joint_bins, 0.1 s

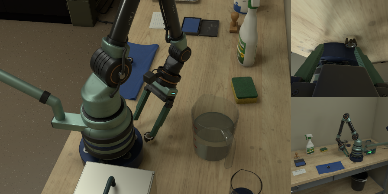R joints 40 23 145 47 -2, 89 -75 42, -44 37 -82, -63 -78 -2, 72. Camera -598 -287 825, 70 21 -69, 22 -97 -7

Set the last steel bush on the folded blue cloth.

137 127 128 127 128 215
